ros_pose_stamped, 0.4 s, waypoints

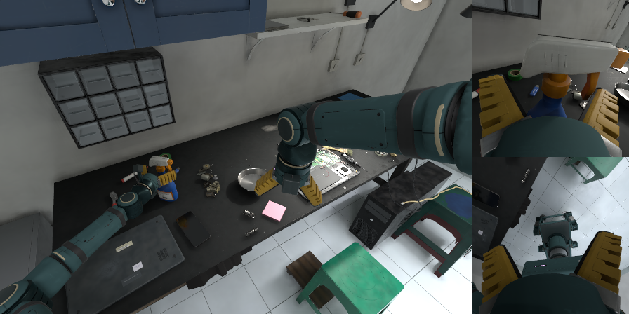R 465 -5 1125, 0 0 -100, 0 -100 0, 87. L 665 477 918, 100 0 -9, 0 -100 0, 87. Camera 93 21 1537, 75 19 -64, 25 -97 0
right_pose: {position: {x: 0.4648, y: -0.0045, z: 1.1250}, orientation: {x: -1.000, y: 0.000, z: 0.000, w: 0.000}}
right_gripper: {position: 0.0870}
left_pose: {position: {x: 0.6646, y: 0.4772, z: 0.9177}, orientation: {x: -0.738, y: -0.001, z: -0.675, w: 0.002}}
left_gripper: {position: 0.0871}

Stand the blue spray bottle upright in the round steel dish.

right_pose: {position: {x: 0.4647, y: -0.0045, z: 1.1250}, orientation: {x: -1.000, y: 0.000, z: 0.000, w: 0.000}}
left_pose: {position: {x: 0.6600, y: 0.4712, z: 0.9179}, orientation: {x: -0.732, y: 0.093, z: -0.669, w: -0.084}}
left_gripper: {position: 0.0870}
